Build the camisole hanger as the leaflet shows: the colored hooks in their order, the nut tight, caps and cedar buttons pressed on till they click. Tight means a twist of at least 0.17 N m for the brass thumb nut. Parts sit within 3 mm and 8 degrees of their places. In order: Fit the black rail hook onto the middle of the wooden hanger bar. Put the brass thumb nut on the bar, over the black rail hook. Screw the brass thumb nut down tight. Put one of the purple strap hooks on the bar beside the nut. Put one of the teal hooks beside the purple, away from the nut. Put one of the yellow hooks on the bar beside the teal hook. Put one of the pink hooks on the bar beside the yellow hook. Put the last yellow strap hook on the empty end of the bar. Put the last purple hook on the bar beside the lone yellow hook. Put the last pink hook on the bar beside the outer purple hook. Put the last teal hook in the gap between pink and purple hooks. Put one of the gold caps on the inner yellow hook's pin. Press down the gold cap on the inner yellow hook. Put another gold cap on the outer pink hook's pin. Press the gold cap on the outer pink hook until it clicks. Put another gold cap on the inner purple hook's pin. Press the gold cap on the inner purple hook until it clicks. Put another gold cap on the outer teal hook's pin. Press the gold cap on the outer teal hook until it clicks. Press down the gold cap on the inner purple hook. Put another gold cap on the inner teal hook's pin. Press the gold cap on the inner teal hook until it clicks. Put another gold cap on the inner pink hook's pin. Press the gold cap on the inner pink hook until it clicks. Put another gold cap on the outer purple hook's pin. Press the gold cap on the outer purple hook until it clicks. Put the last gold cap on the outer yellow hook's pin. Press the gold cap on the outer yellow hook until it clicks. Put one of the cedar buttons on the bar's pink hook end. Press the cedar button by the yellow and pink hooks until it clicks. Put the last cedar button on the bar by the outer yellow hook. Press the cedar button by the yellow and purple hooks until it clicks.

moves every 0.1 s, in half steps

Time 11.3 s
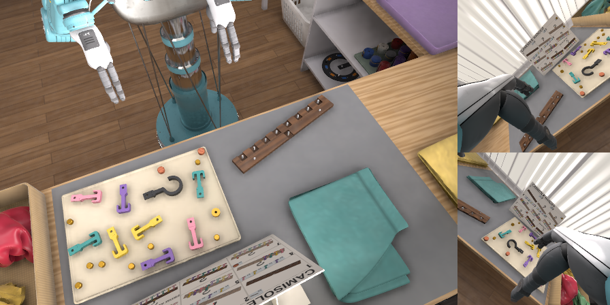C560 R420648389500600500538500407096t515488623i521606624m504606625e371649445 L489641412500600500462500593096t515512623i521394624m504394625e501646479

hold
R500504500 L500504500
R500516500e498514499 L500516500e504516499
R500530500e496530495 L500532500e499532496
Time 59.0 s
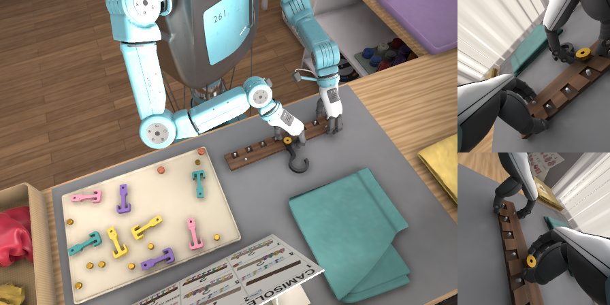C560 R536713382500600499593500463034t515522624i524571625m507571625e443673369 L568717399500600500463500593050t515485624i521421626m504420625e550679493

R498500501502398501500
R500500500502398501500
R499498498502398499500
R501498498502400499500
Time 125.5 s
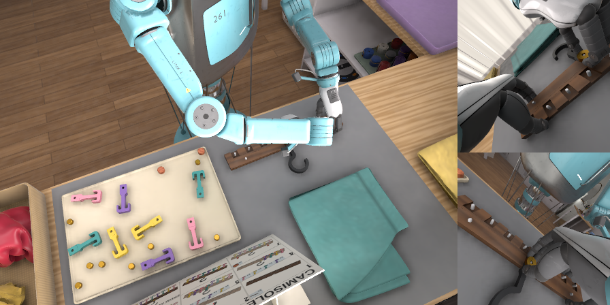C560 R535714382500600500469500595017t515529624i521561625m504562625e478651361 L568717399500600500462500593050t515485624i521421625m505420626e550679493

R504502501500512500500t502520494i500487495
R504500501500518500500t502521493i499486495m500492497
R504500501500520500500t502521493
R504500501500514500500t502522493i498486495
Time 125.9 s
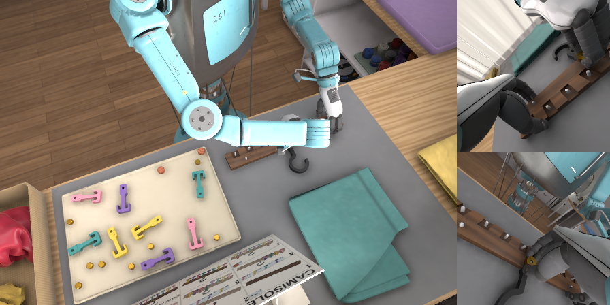C560 R535714382499600500481500598017t515530624i522561625m504562625e476652360 L568717399500600500462500593050t515485624i521421625m505420626e550679493

Rt502523492i498485494m501491496
R504500501499502498500t503524491i498484494
Rt503525491
hold
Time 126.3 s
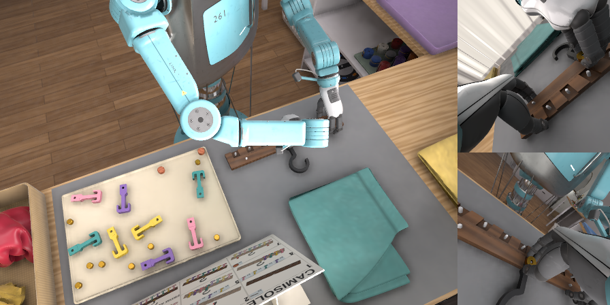C560 R535714382500600500482500598017t515530624i521561625m504562625e475652359 L568717399500600500462500593050t515485624i521421625m505420626e550678493

R504500501500506500500t503527490i499482493m500489496
R506500500500512500500t504528489m500489495
R508500500500518500500
R508500500499520498500t504529488i498481492
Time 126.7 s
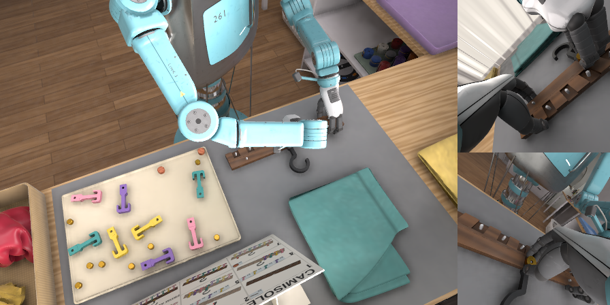C560 R536714382499600500492500600016t515531624i523560625m504562625e474653359 L568717399500600500462500593050t515485624i521421625m504420626e550678493

R508500500499516498500t505530488m501488495
Rt505531487i497480492
hold
hold
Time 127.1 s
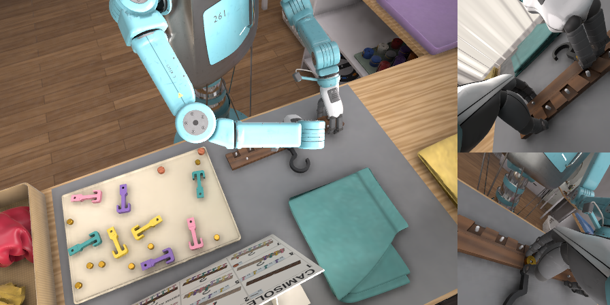C560 R536714382499600500497500600015t515531624i525559625m505562625e473653359 L568717399500600500462500593050t514485624i521421625m504420626e550678493

R504500501499512498500
R504502501499524498500
R504502501499528498500t506531486i495481491
R504502501500528500500 Lt502466491
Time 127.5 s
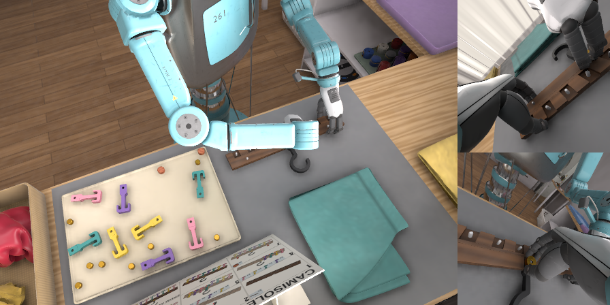C560 R536714382499600500512500599015t512531624i524558625m505562625e469654357 L568717399500600500462500592050t514485624i521421625m504420626e550678493

R504502501500518500500t509531486m500487494
hold
hold
R502500499499498498500t509524491i497486494m500490496
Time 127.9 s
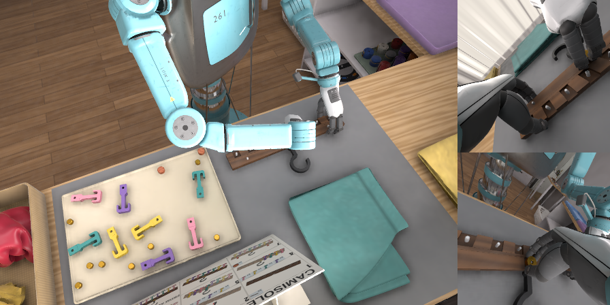C560 R536714382499600500516500599015t511531624i524558624m505563625e467655357 L568717399500600500462500593049t514485624i521421625m504420626e550678493

R498500499499496498500t503509498i498496498m500496499
R498500501500496500500t500499500i500501500m500501500
R498500501t500499500i500501500
R500500500t500498500i501501500m500502500 Lt503466491
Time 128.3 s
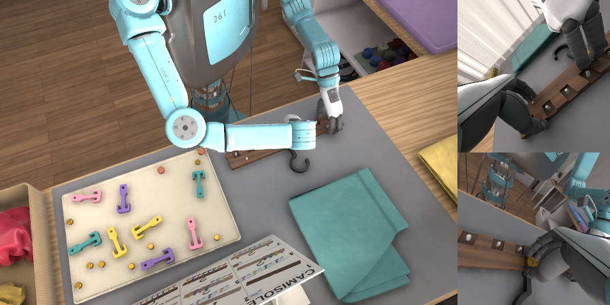C560 R535714382500600500514500599019t511528624i524560625m504564625e467655357 L568717399500600500462500593050t515485624i521421625m504420626e550678493

Rt500498500i500502500m500502500
Rt501495500i500507500m500506500
Rt503492500i500513500m500510500
Ri497513500
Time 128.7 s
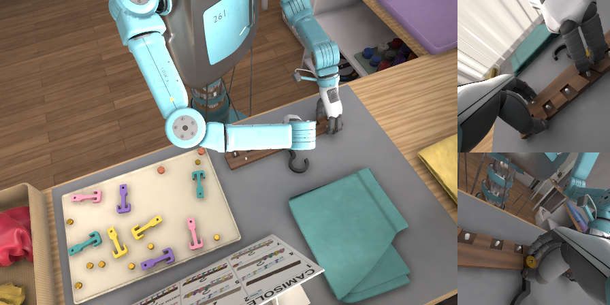C560 R536714382500600500514500599034t513522624i524570625m504572625e467655357 L568717399500600500463500593050t515485624i522421625m505420626e550678493

Rt503496500i497507500
Ri497501500 Lt502468492i499522495
Lt501484498i499511499m500506499
Lt500501500i500500501m500500501
Li500499500m500499500
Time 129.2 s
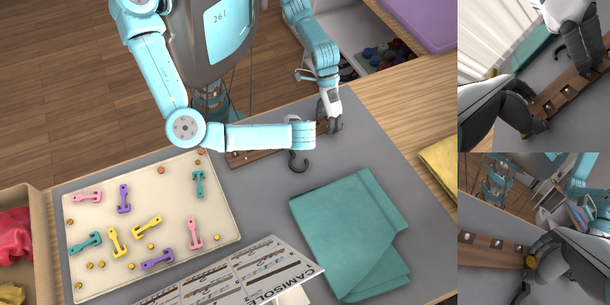C560 R535714382500600500514500599040t515520624i521573625m504575625e467655357 L568717399500600500463500593053t516487625i521420626m505419626e550678493

Lt500501500i500498500m500498500
Rt500501500 Lt500501500i500498500m500498500
Lt500502500i500497500m500497500
Lt500509499i500492499m500492499
Lt500511499i500489499m500489499
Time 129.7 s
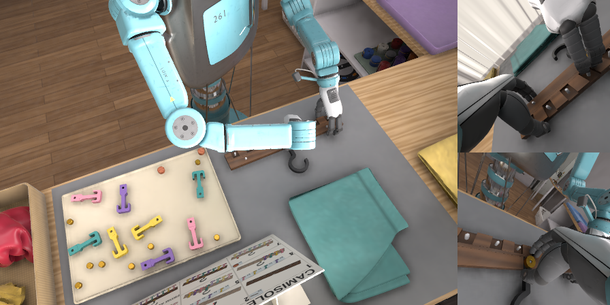C560 R535714382500600500514500599039t515520624i521573625m504575625e467655357 L567717399500600500463500593065t515493624i521413625m505413626e550678493

Lt500508500i500493500m500493500
Lt500503500i500498500m500498500
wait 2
R500496500 L500494500
R500488500 L500486500
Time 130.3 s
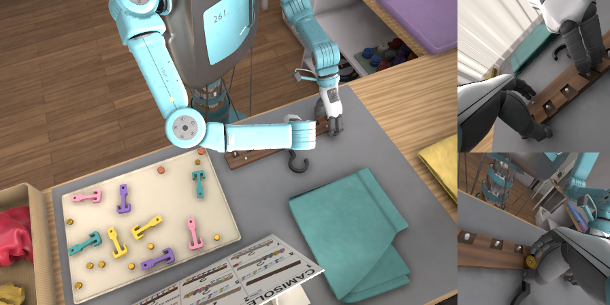C560 R535714382500600500514500599039t515520624i521573625m504575625e467655357 L567716399500600500463500593074t515498624i521409625m505409625e550678493

R499482498m500499500 L502480499
R498478499 L504478499
R495476495500502500500 L504474499
R492474494500506500500 L506470498
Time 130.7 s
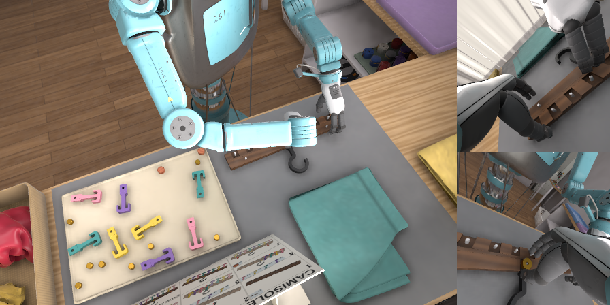C560 R535709381500600500515500599038t515520624i521573625m504574625e465654355 L568712399500600500463500593074t515498624i521409625m505409625e552678492

R489474491500514500500e476488480 L508470498
R486474487500522500500 L509470495501504498500
R483474484500530500500 L513470494501510496500
R478476481502534499500 L515470494500518494500
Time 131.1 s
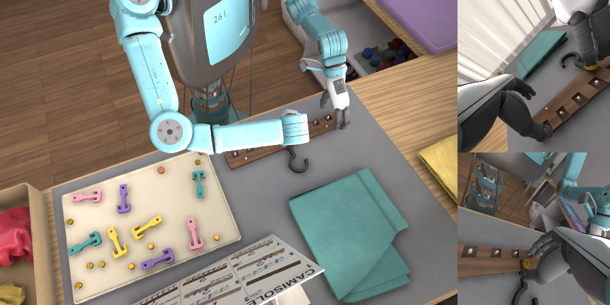C560 R532704379500600499529501596038t515520624i521573625m504574625e458651351 L570705398501600500466500594074t515498624i521409625m505409625e555676490

R475478476502536499500 L519472493502526491500
R472482473500538500500 L521474492501532487500t500498500i500501500
R466484468500538500500 L524476491501534487500i500502500m500502500
R461484465500536500500 L526478491499534488500t500498500m500501500
